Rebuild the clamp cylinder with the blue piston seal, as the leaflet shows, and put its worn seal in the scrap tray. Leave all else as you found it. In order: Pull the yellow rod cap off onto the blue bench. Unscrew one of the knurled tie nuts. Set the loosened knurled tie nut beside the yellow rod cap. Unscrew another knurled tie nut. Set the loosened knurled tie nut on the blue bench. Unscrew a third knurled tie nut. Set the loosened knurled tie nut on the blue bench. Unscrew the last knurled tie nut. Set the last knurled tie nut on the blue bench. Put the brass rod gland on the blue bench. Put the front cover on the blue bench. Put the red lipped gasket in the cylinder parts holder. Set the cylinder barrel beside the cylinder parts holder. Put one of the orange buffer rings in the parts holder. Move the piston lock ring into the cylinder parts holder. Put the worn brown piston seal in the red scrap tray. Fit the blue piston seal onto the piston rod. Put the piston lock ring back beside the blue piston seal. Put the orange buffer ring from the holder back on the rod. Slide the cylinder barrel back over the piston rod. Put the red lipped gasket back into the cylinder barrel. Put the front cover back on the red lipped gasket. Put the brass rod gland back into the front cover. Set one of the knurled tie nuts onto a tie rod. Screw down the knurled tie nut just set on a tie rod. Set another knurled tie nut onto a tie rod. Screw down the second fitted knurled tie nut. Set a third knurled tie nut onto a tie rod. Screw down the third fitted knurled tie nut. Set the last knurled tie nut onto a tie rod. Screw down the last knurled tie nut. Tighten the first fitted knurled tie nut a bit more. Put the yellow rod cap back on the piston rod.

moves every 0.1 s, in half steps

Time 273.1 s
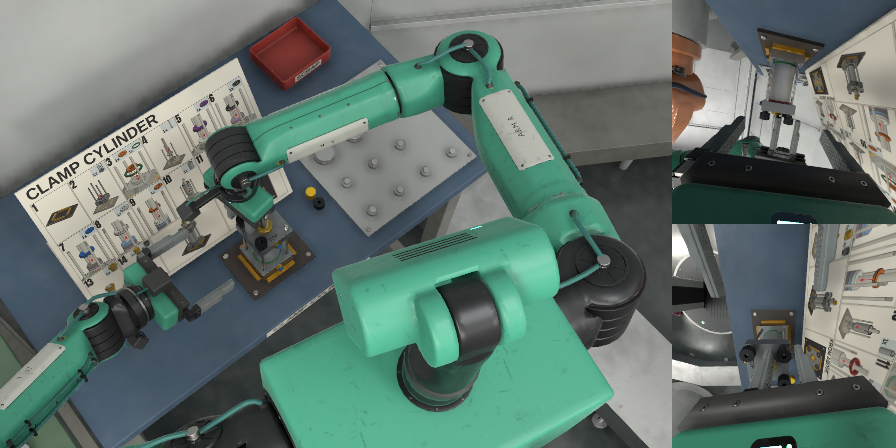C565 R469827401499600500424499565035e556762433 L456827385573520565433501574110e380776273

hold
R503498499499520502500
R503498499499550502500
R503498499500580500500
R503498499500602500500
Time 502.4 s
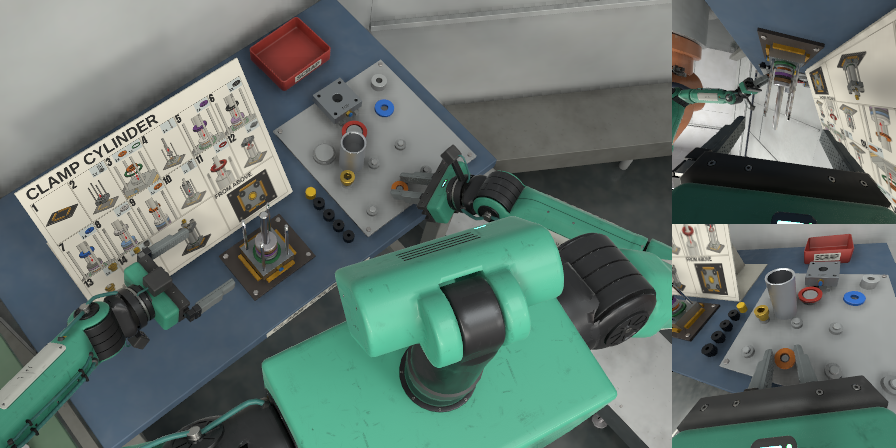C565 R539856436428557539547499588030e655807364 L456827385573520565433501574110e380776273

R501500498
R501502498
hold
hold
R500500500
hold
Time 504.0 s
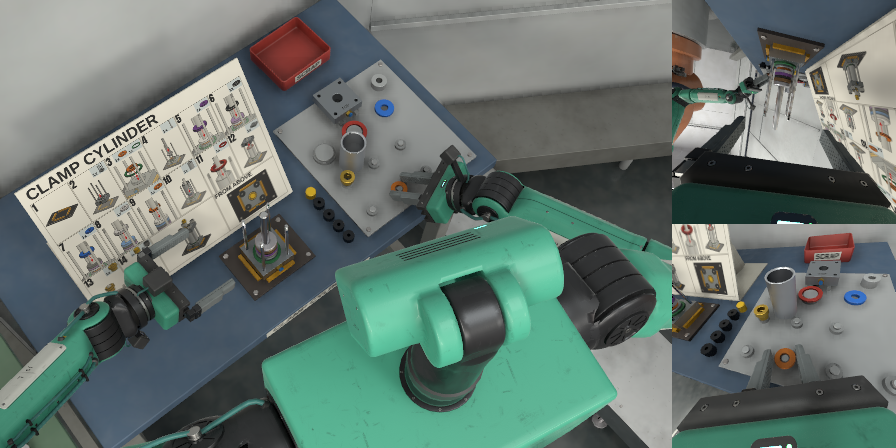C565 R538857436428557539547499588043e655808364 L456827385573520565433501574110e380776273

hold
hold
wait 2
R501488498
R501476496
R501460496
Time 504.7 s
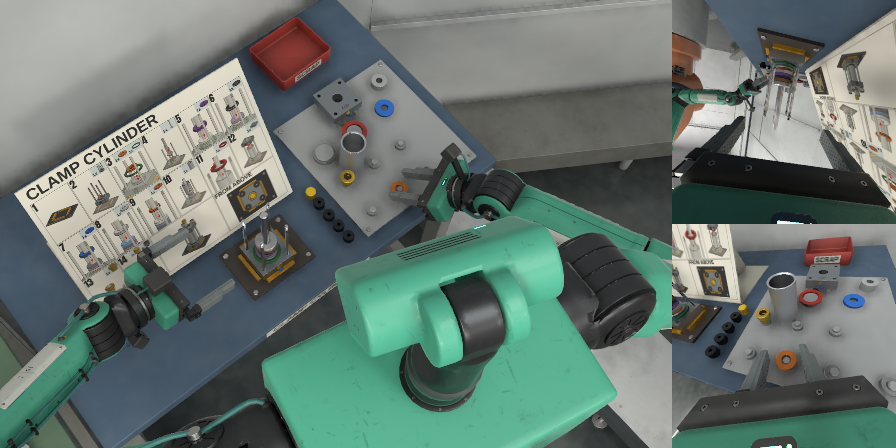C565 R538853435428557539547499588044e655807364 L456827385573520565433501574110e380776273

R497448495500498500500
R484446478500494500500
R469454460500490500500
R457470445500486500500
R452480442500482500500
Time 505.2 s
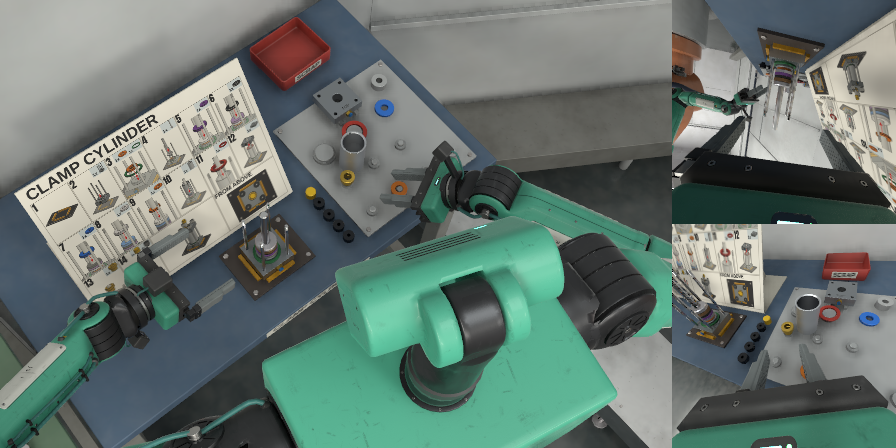C565 R531843427425557533540499592044e655807365 L456827385573520565433501574110e380776273

R448486442500482500500e482512517
R445488445499482502500e475518517
R445490445499482502500e470524513
R446490442500482500500e466526512
R447492438500482500500
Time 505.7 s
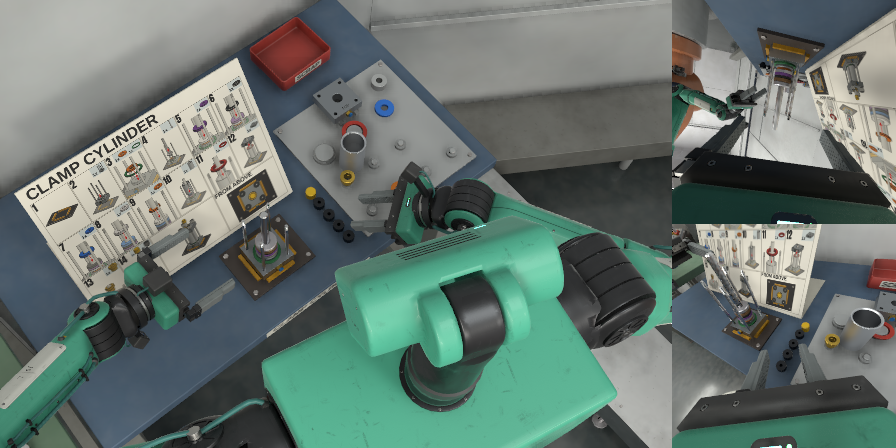C565 R517840412420557521524499597044e649812367 L456827385573520565433501574110e380776273

R447494438500482500500
R445496439500480500500
R443496445500480500500
R438502460500486500500
R436508476
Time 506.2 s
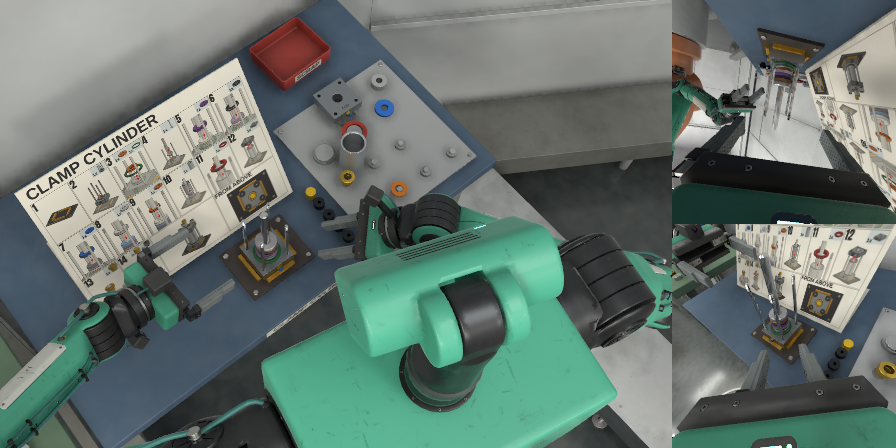C565 R501840399418557509510499600044e637821369 L456827385573520566433501574110e380776273

R441514488
R450516498
R465512503
R478506501
R491502501
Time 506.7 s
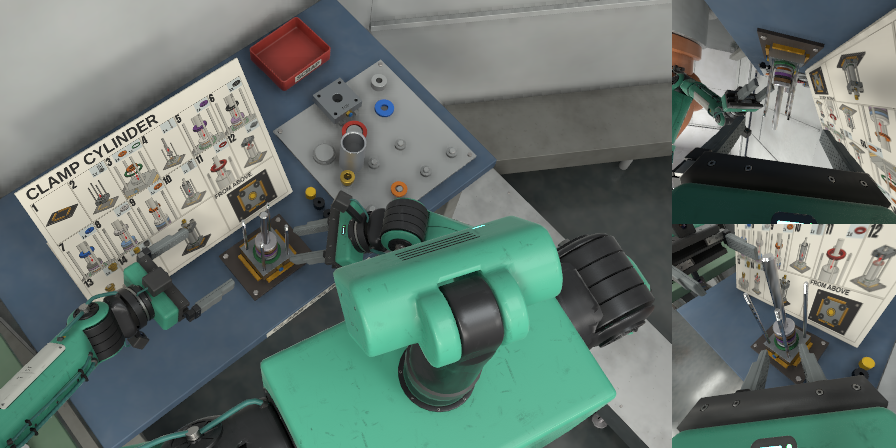C565 R490844398418557509510499600044e624828369 L456827385573520565433501574110e380776273

R498498499
hold
hold
R497498501
R493498502
R489496502
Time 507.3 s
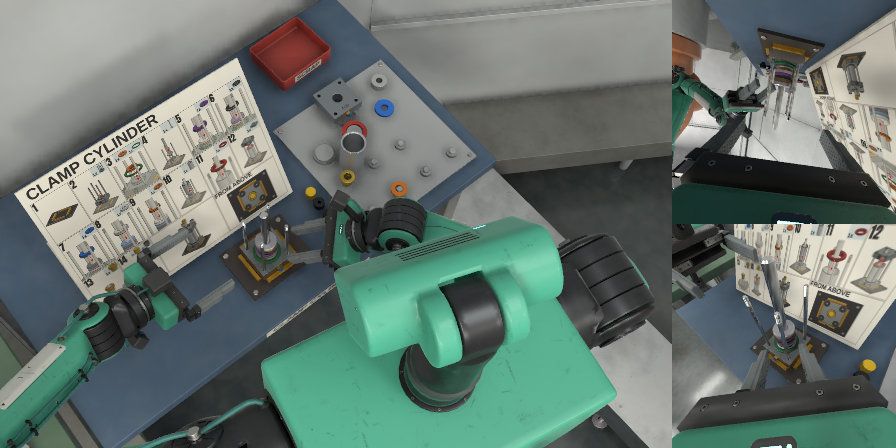C565 R489843399418557509510499600044e622829369 L456827385573520565433501574110e380776273

R484496503
R480496504
R478498503
R480496504
R482496504
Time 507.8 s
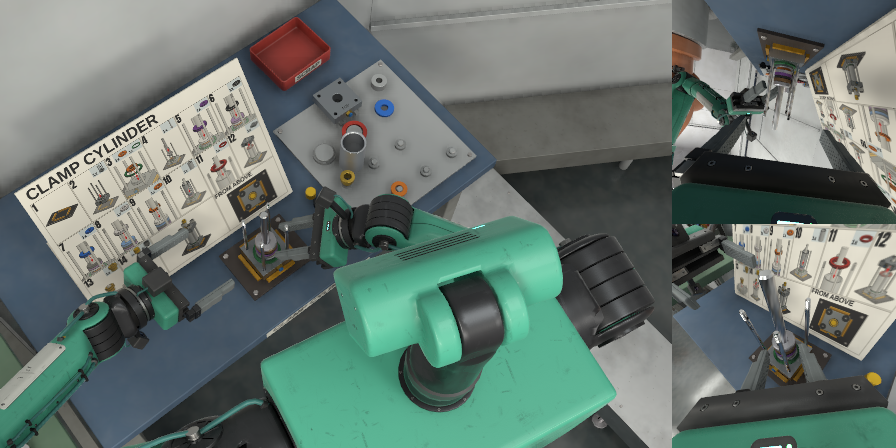C565 R484843400418557509510499600044e616830370 L456827385573520565433501574110e380776273

R489498502
R494498500
hold
hold
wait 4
R500500500
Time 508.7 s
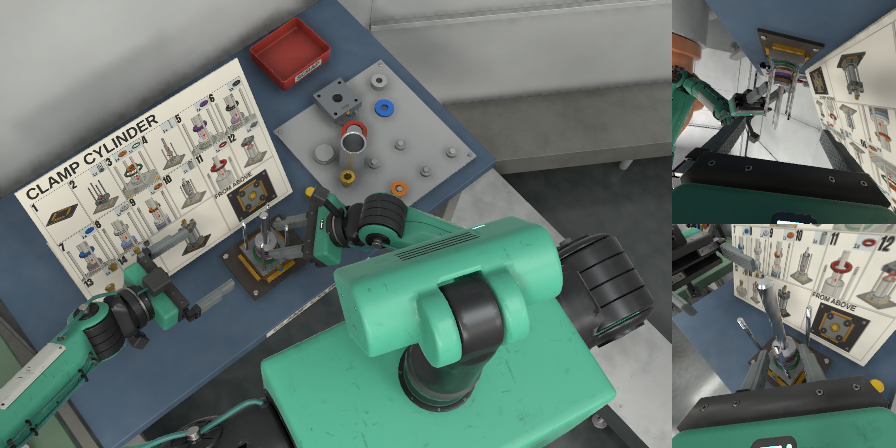C565 R481843400418557509510499600044e614831371 L456827385573520565433501574110e380776273

R498500499
R496500499499500502500
R494500498
R492500497
R492498499
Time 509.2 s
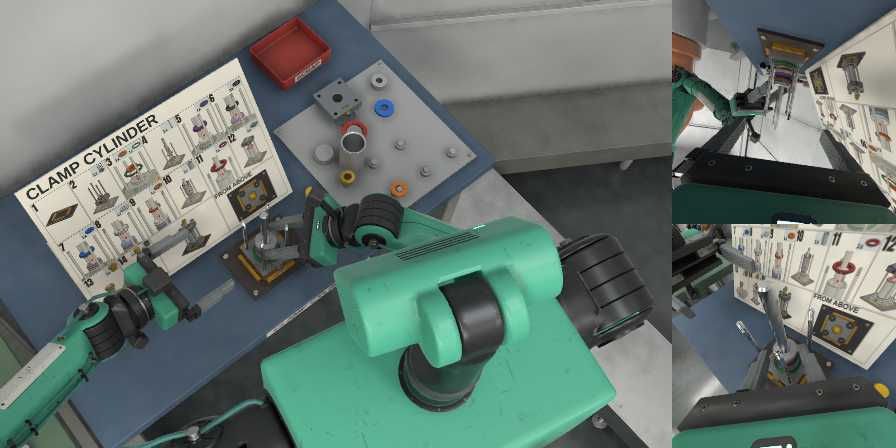C565 R479843400418557508510500600044e613832371 L456827385573520565433501574110e380776273

R491498501
R493498502
R494500500
R494498500
R496498501
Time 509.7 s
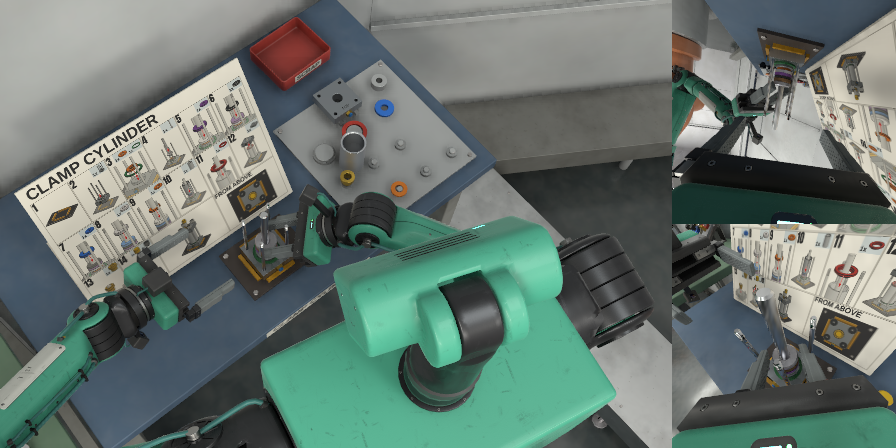C565 R477843401418557508510500600044e610832371 L456827385573520565433501574110e380776273

R498498499
R498498499
hold
hold
hold
R503498499500500500496
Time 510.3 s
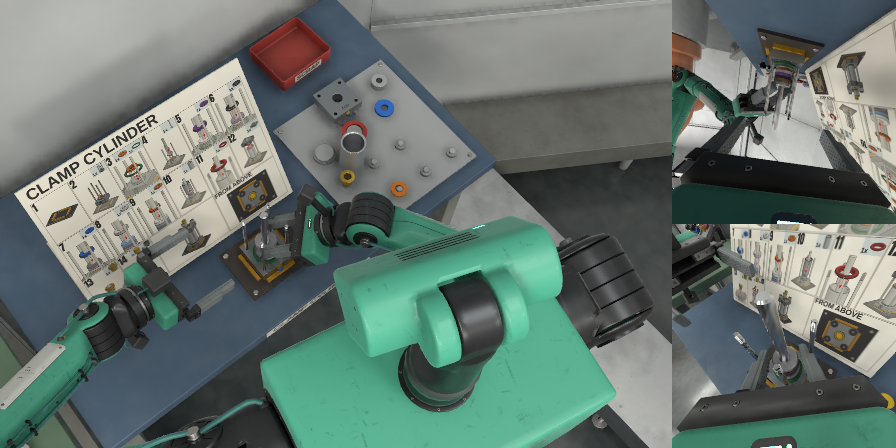C565 R476843401418557508510500600044e609832371 L456827385573520565433501574110e380776273

hold
R503498499500500500496
hold
R503498499500500500496
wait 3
R503498499500500500506
R503496499
hold
R503492499
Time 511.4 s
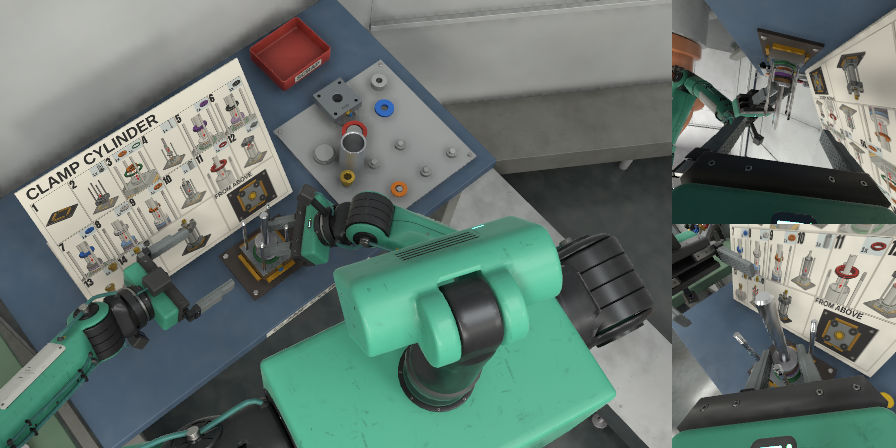C565 R476843401418557508510500600037e609832371 L456827385573520565433501574110e380776273

R501490498
R501490498
R501490498
R503488497
R503488497
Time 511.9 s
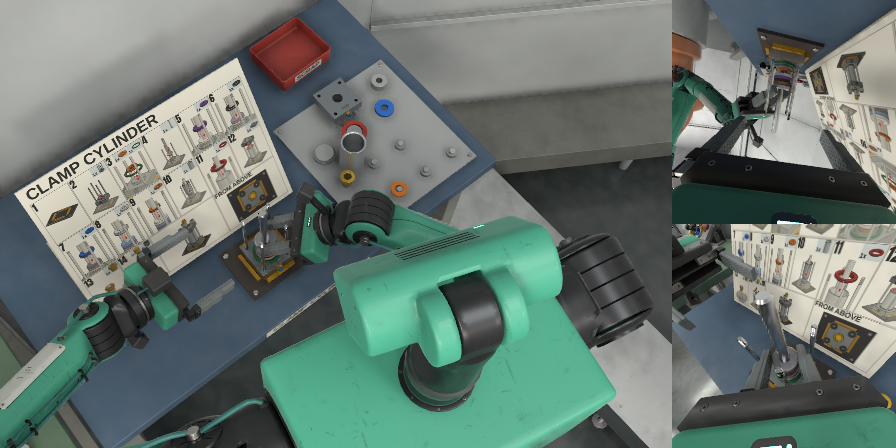C565 R476841401418557509510499599037e608832372 L456827385573520565433501574110e380776273

R503490499
R502492501
R504494501
hold
hold
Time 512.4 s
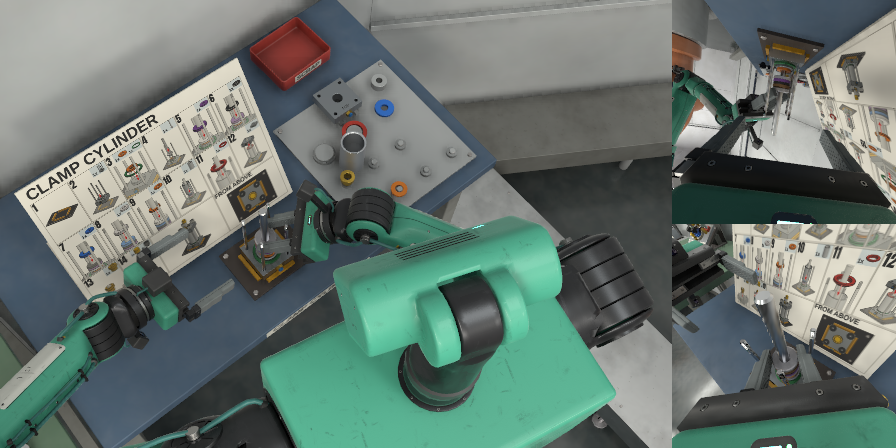C565 R476840401418557508510500600037e608832372 L456827385573520565433501574110e380776273

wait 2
R503500499
R504504499
R504506499
R504504499
R503502499
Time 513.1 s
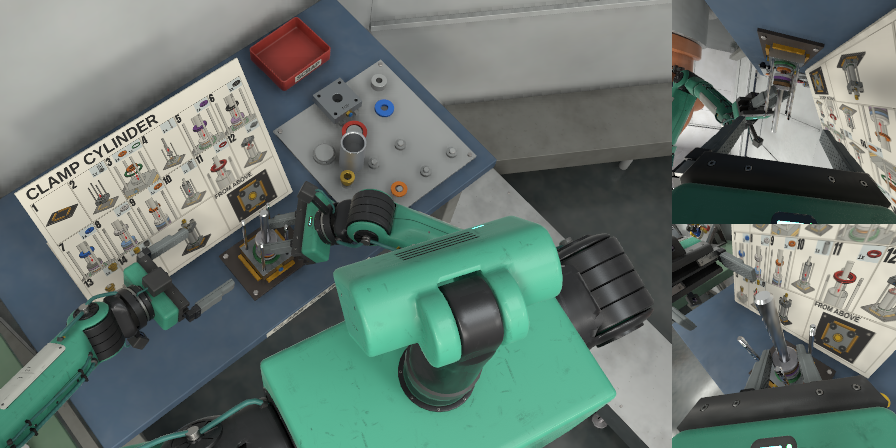C565 R477841401418557508510500600037e609832372 L456827385573520565433501574110e380776273

R503504497
R503504499
hold
R503498499
hold
R503500499
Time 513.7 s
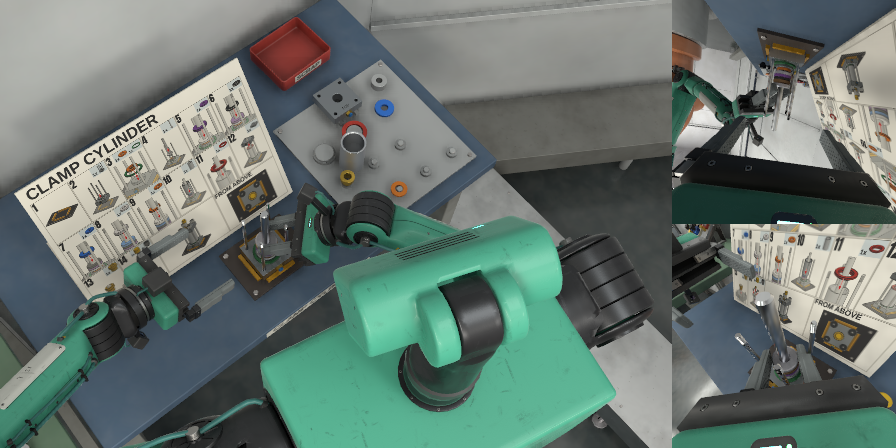C565 R477842401418557508510500600037e609832371 L456827385573520565433501574110e380776273

hold
R503500499
hold
R501500498
hold
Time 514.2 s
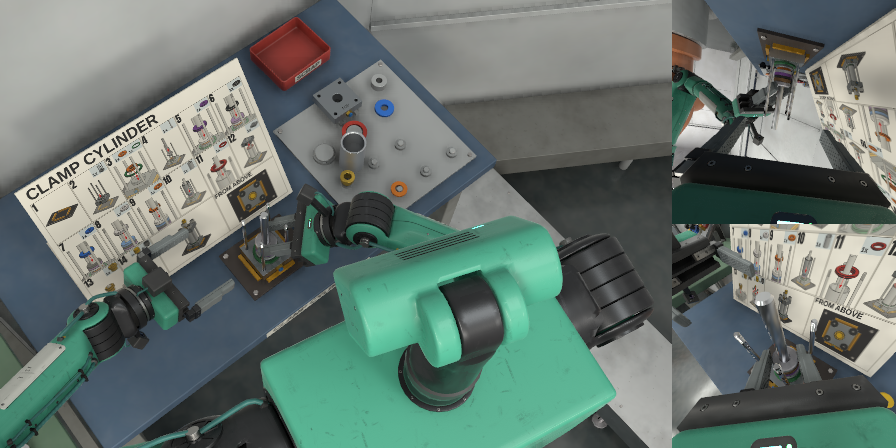C565 R476843401418557508510500600037e609832371 L456827385573520565433501574110e380776273

R503500499
hold
R504502499
R504502499500502500500
hold
R503498499500500500500
hold
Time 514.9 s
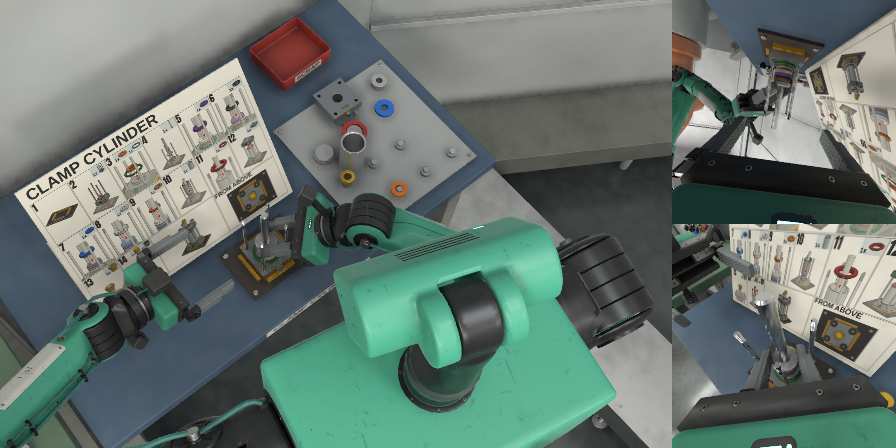C565 R476843401418556509511499599037e609833371 L456827385573520565433501574110e380776273

hold
hold
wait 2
L506494500500500500497
L511490504500500500496
L519484506
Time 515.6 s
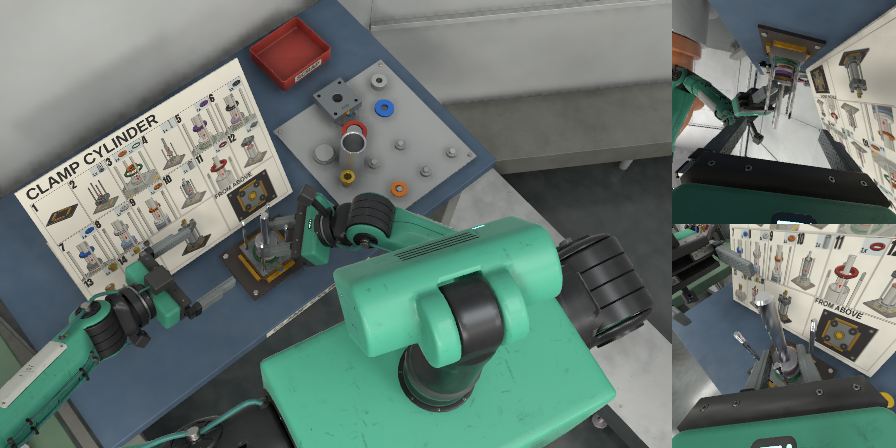C565 R476843401418557509510499599037e609833371 L457826386573520566433501574106e380776274

L523480508500500500497
L525478508
L528478510500500500497
L530478512
L528478516499500502497
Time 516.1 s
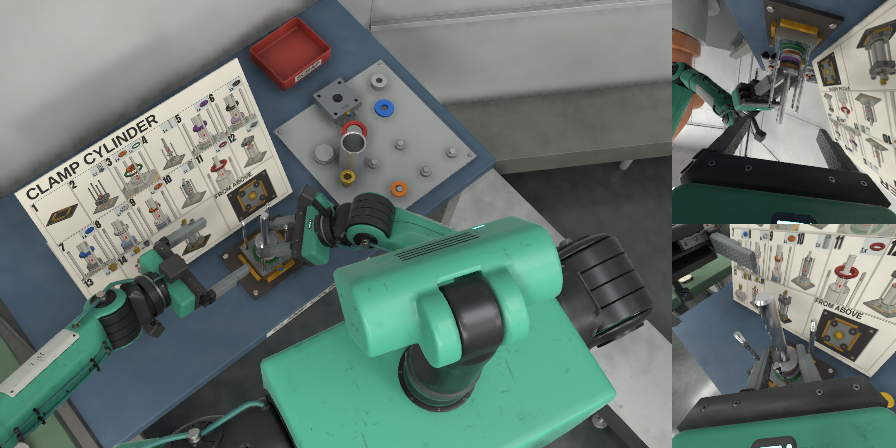C565 R476843401418556509510500599037e609833371 L464821389573520565433501574097e380776278

L530484518
L533490522500500500497
L533498522
L533500522502500501497
L531504521
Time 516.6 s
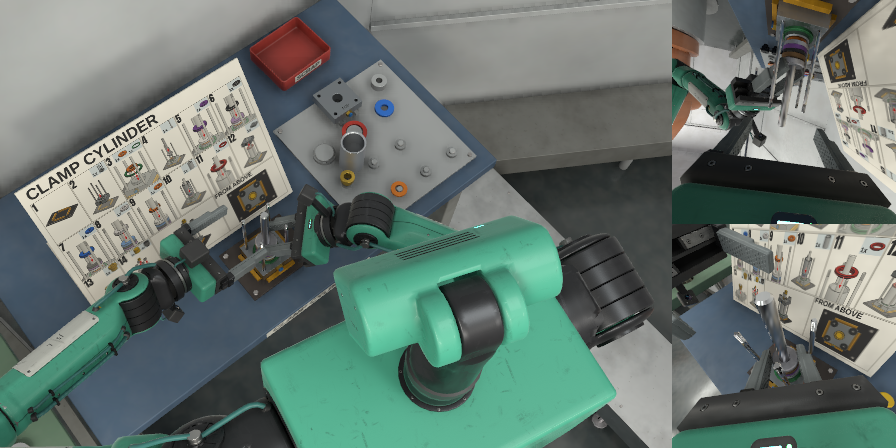C565 R476843401418557509510500599037e609833371 L472820395573520565433500574091e380778286

L528506522500500500497
L528506522
L529506520500500500497
L528506518
L522506516500500500497
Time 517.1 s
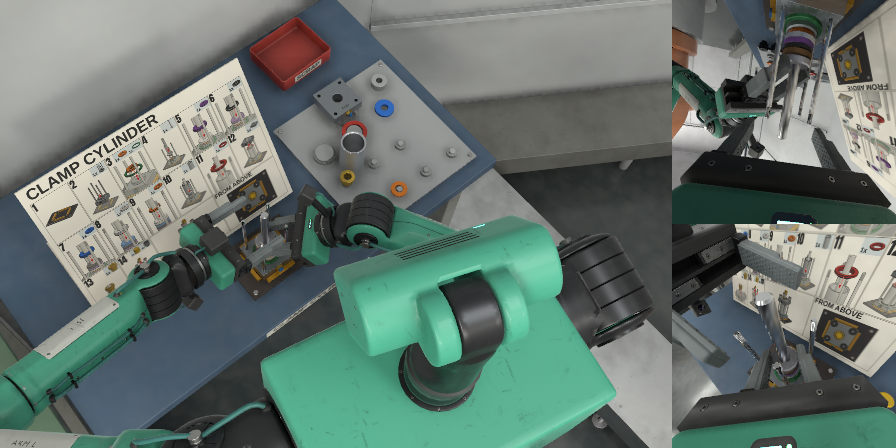C565 R476843401418556509510500599037e609833371 L479822400573520565433501574082e383783294

L514504513
L511502510500500500497
hold
L504500499499500502497
hold
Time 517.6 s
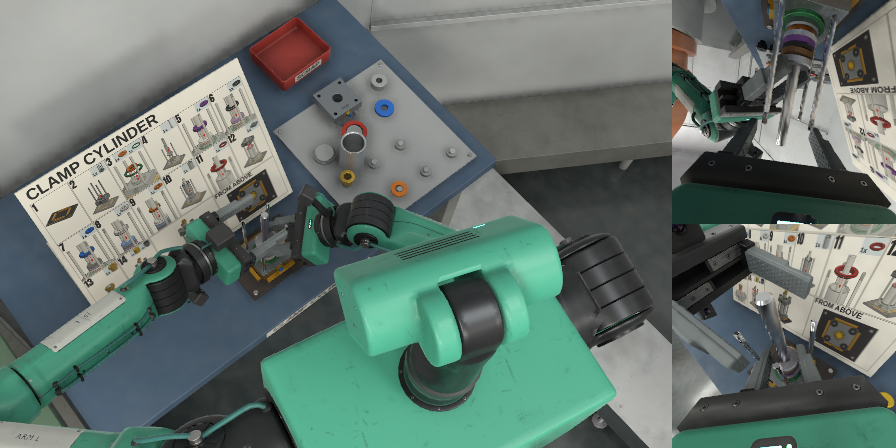C565 R476843401418556509510500599037e609833371 L480823402573521565433501574076e384784297

L503498499500500500497
hold
L501498498500500500497
hold
L503498499500500500497
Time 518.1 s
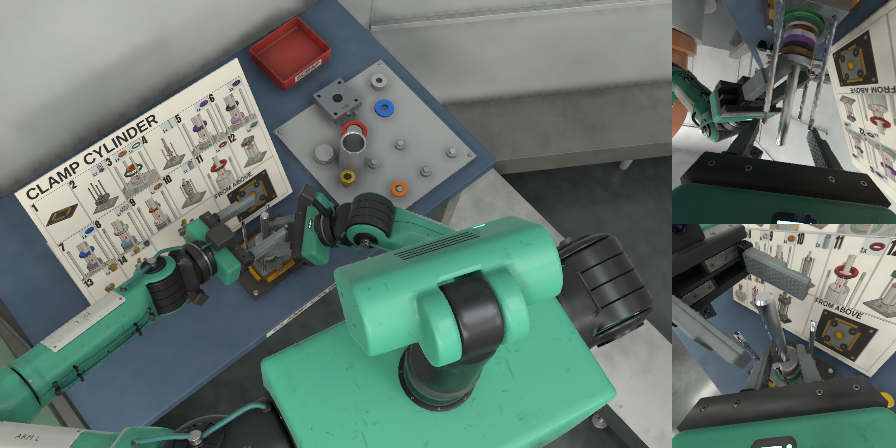C565 R477843401418556509510500599037e609833371 L480822402573521565433501574067e384784297

hold
L503498499500500500497
hold
L501498498502500501497
hold
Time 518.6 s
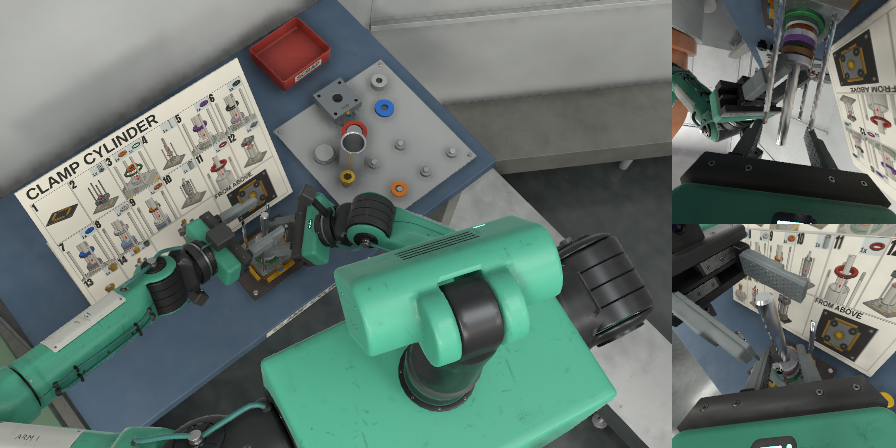C565 R477843401418556509510500599037e609833371 L480822402573520565433500574061e384784297

L503498499500500500497
hold
L503498499500500500497
hold
L501500498500500500497
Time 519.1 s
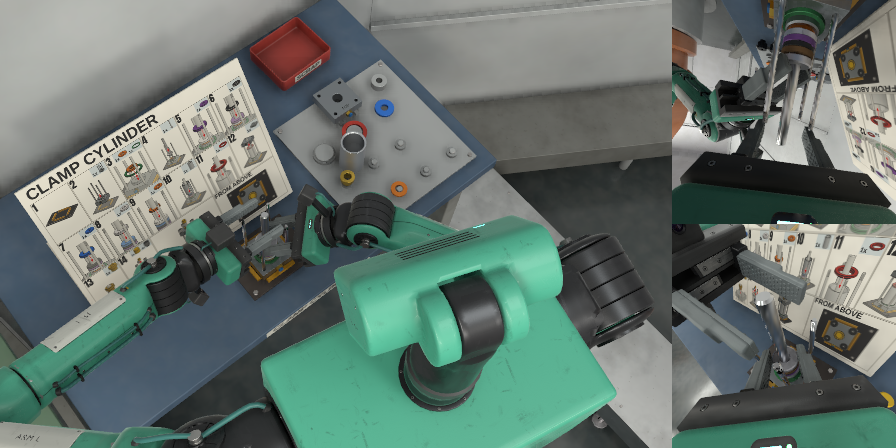C565 R477843401418556509510500599037e609833371 L480822402573520565433501574052e384784297

hold
L503498499500500500497
hold
L503498499500500500497
hold
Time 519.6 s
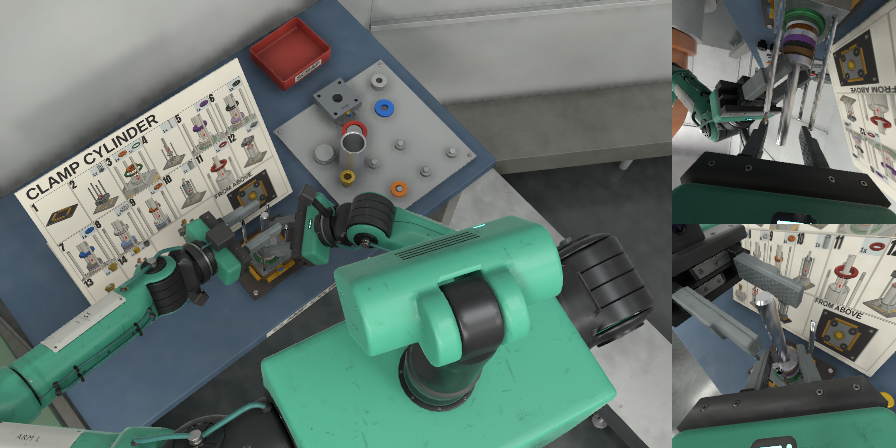C565 R477843401418556509510500599037e609833371 L480822402573520565433501574046e384784297

L501498498500500500497
hold
L503498499500500500497
hold
L503498499500500500497
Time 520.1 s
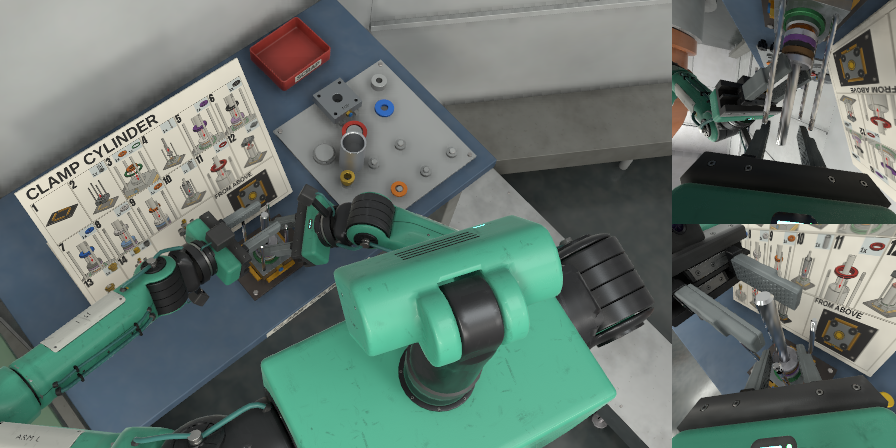C565 R477843401418556509510500599037e609833371 L480822402573520565433501574037e384784297

hold
L503498499501500503497
hold
L503498499500500500496
hold
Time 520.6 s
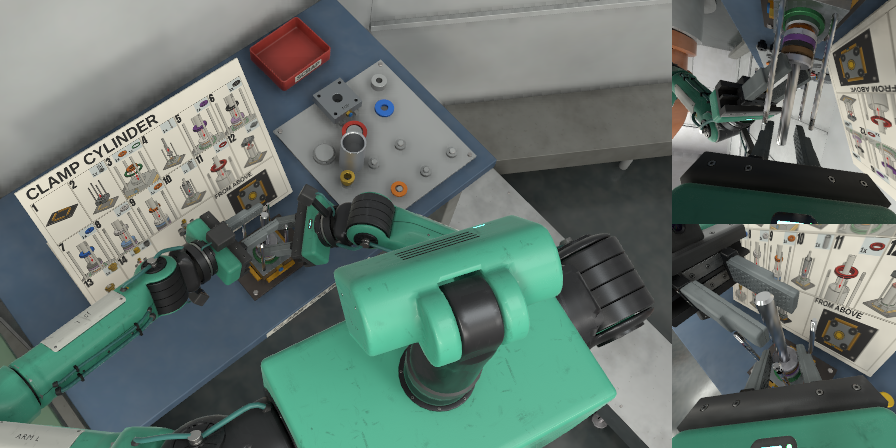C565 R477843401418556509510500599037e609833371 L480822402573520565433501574030e384784297

L501498496500500500490
hold
L503500497500500500480
L503500499
R503498499
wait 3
R503498499500500500490
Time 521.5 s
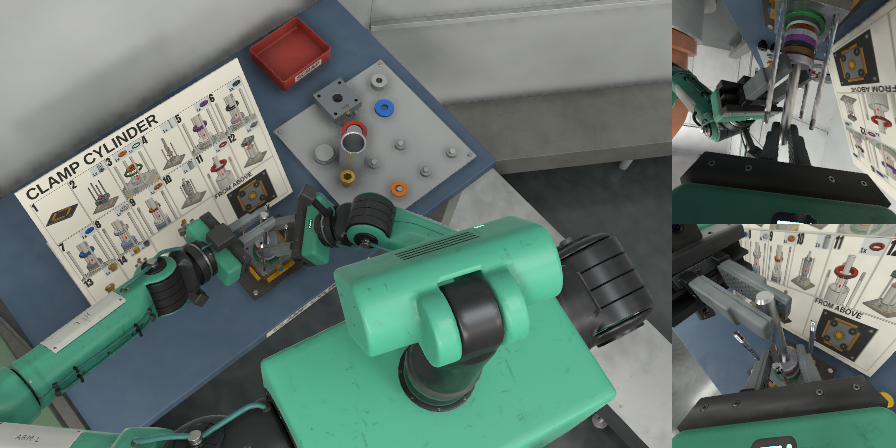C565 R477843401418556509510500599037e609833371 L480822402573520565433501574013e384784297

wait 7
R503496499
R503494499
R503492499
R503490499
hold
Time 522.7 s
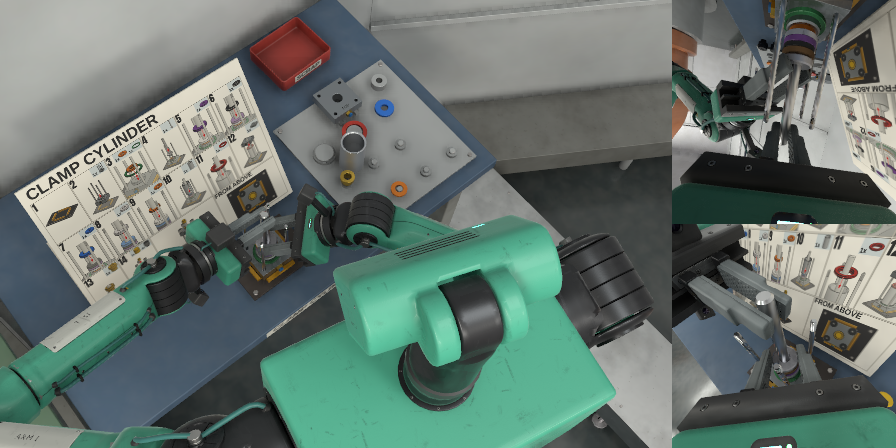C565 R477843401418557509510500599036e609833371 L480822402573520565433501574013e384784297

R503488499
R503488499
R503486499
R503494499
hold
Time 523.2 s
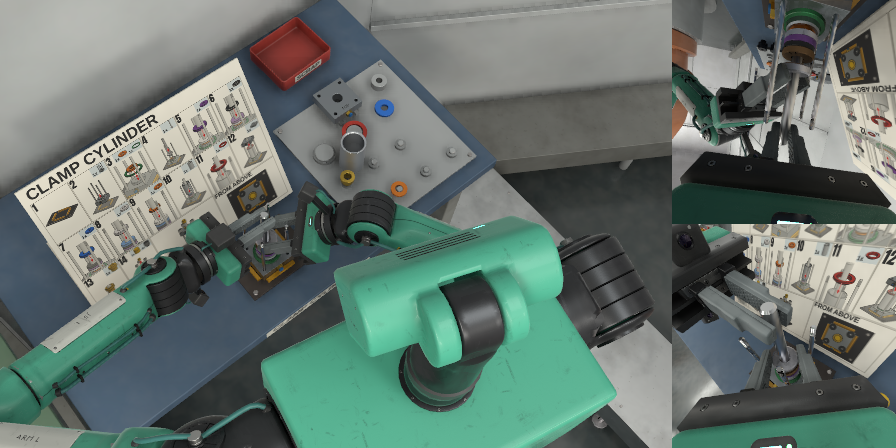C565 R477841401418556509510500599036e609832371 L480822402573520565433501574013e384784297

R501496498
R501494498
R503494499
R503494499
hold
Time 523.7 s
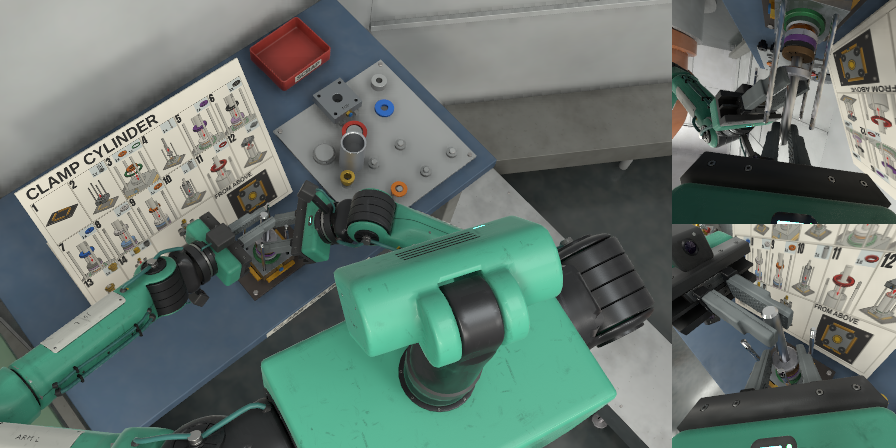C565 R477840401418556509510500599036e608832371 L480822402573520565433501574013e384784297

R503496499
R503496499
R503496499
hold
hold
L503500499500500500517
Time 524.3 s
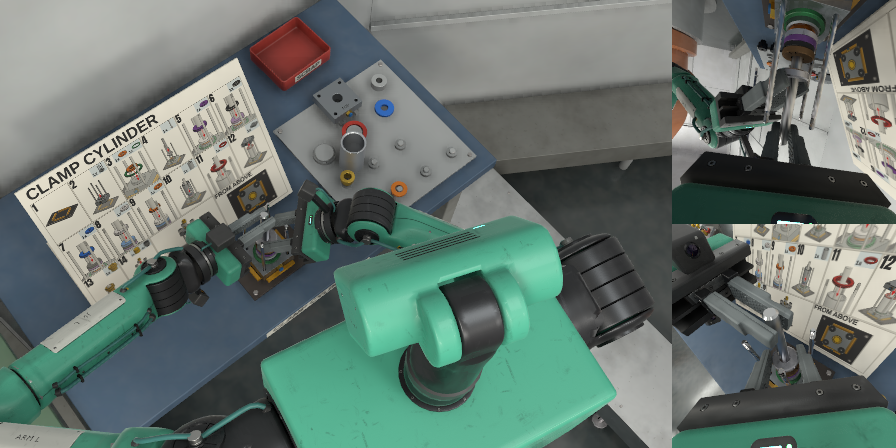C565 R477839401418556509510500599036e608832372 L480822402573520565433501574013e384784297

hold
hold
hold
hold
L497496495
L491494489
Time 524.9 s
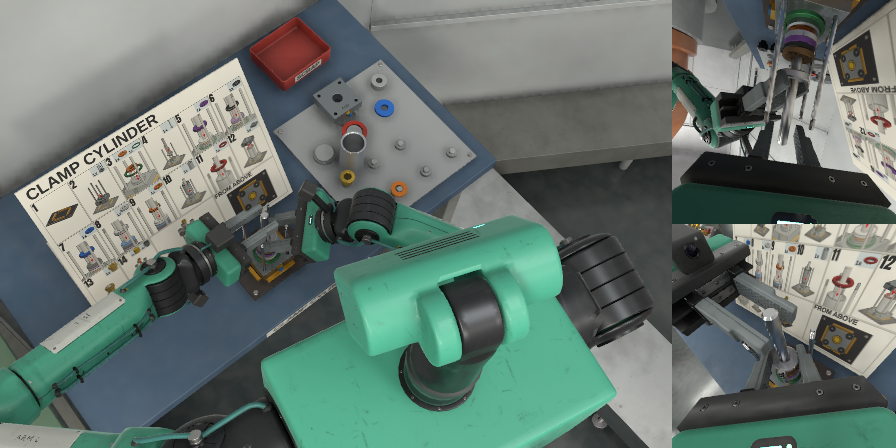C565 R477839401418556509510500599036e608832372 L480822402573520565433501574030e384784297

L483492482
L479492476
L472490469
L467488466500500500540
L464486464500500500540
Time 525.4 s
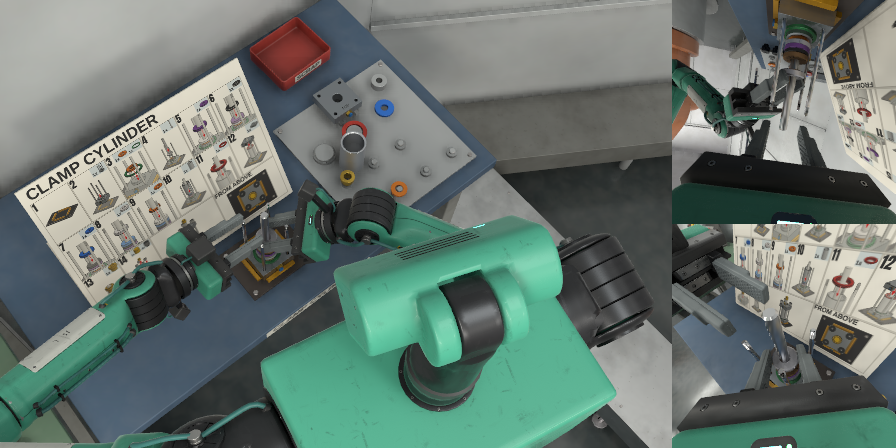C565 R477839401418556509510500599036e608832372 L472820394573521565433501574051e381779288

L463490466500500500540
L463500471500500500540
L464510475500500500529
L464520481
L467526485
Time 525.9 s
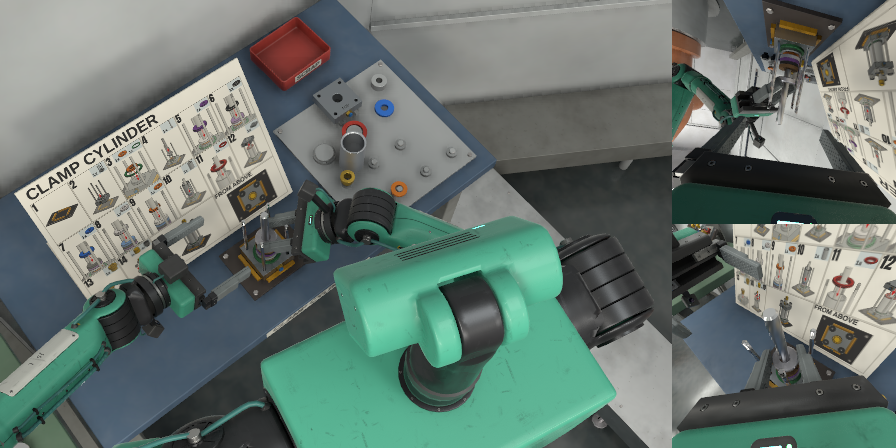C565 R477839401418557509510500599036e608832372 L462822388573521565433501574109e379775278

L471526486
L475522487
L480514489
L488510492
hold
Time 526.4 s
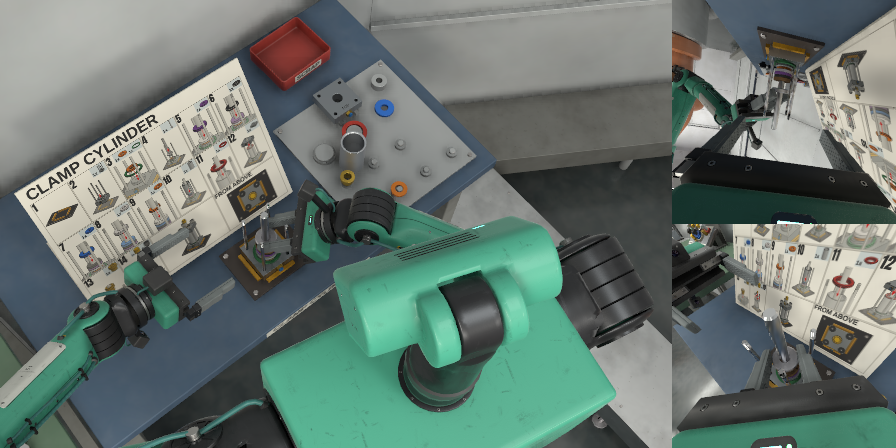C565 R477839401418557509510500599036e608832372 L456827385573520565433501574109e380776273

hold
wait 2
R503496499
R503492499
R503490499
R501490498
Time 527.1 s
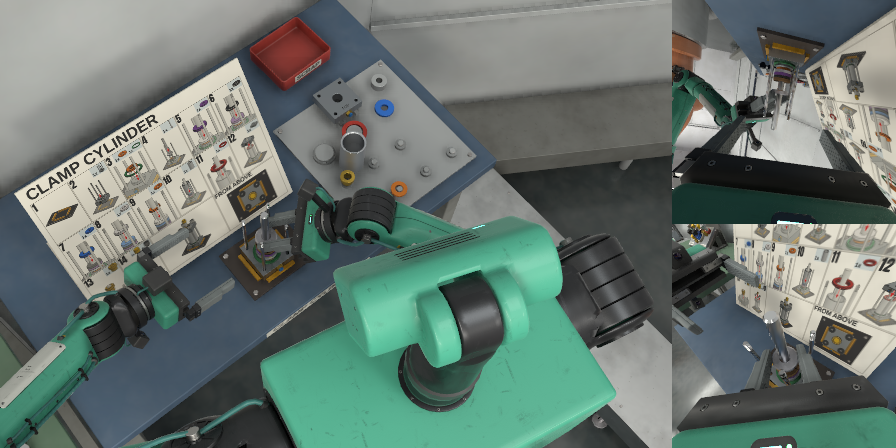C565 R477838401418557509510500599036e608832372 L456827385573520565433501574109e380776273

R501490498
R501490498
R500488500
R502486501
R504488499
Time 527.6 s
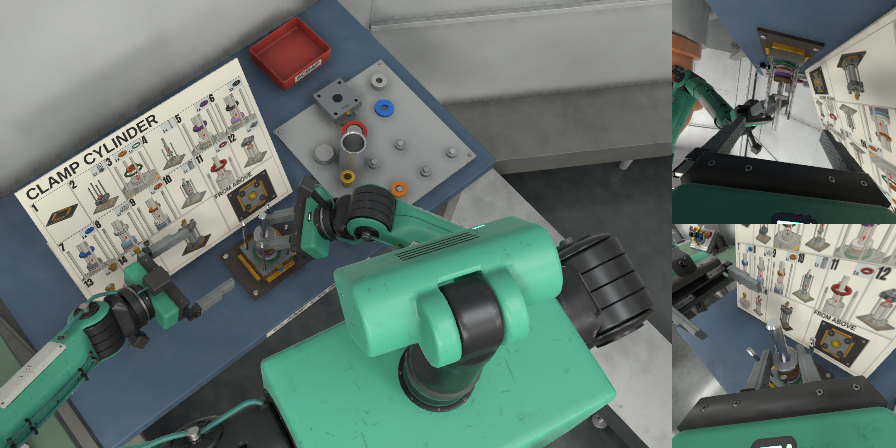C565 R476836401418557509510500599036e607832373 L456827385573520565433501574109e380776273

R504488499
R503488499
R503488499
R503488499
R502486501
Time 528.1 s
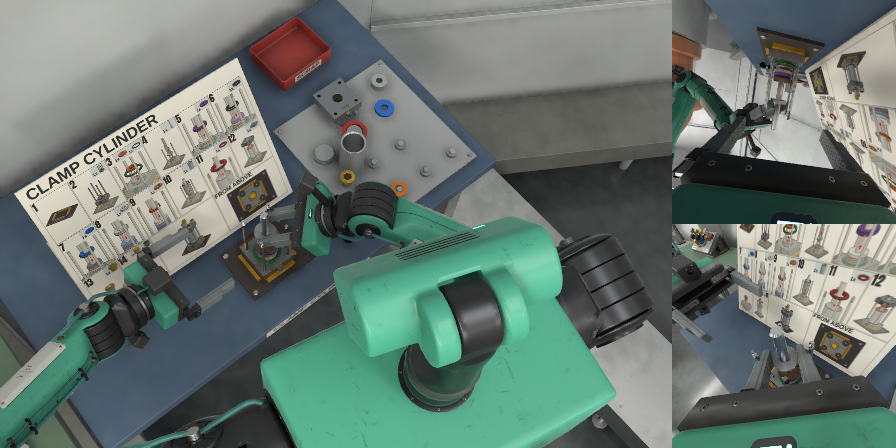C565 R476833401418557509510500599036e607832373 L456827385573520565433501574109e380776273

R503488499
R503488499
R503490499
R502492501
hold
